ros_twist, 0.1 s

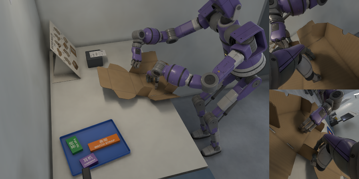R 635 -143 66, 34 -3 -94, 7 100 0, 0, tips 18 36 106, 20 50 108, 6 45 63, -10 43 56. L 541 2 18, 0 0 -100, -5 100 0, 63, tips 15 -8 124, 22 -86 126, 5 -86 125, -12 -86 122. Base. Camera 1015 1231 1063, -21 -74 -64, -96 27 0

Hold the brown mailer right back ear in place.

right_twist: {linear: {x: -0.105, y: 0.000, z: 0.011}, angular: {x: 0.05, y: -0.36, z: 0.00}}
right_gripper: {position: 0.000}
right_thumb: {thumb_x: -0.001, thumb_y: 0.013, thumb_z: 0.001}
right_index: {index_x: 0.006, index_y: -0.029, index_z: -0.017}
right_middle: {middle_x: 0.000, middle_y: 0.000, middle_z: 0.000}
right_ring: {ring_x: 0.000, ring_y: 0.000, ring_z: 0.000}
left_twist: {linear: {x: 0.000, y: 0.000, z: 0.000}, angular: {x: 0.00, y: 0.00, z: 0.00}}
left_gripper: {position: 0.062}
left_thumb: {thumb_x: 0.000, thumb_y: 0.000, thumb_z: 0.000}
left_index: {index_x: -0.009, index_y: -0.009, index_z: -0.002}
left_middle: {middle_x: 0.000, middle_y: 0.000, middle_z: 0.000}
left_ring: {ring_x: 0.000, ring_y: 0.000, ring_z: 0.000}
cmd_vel: {linear: {x: 0.000, y: 0.000}, angular: {z: 0.00}}
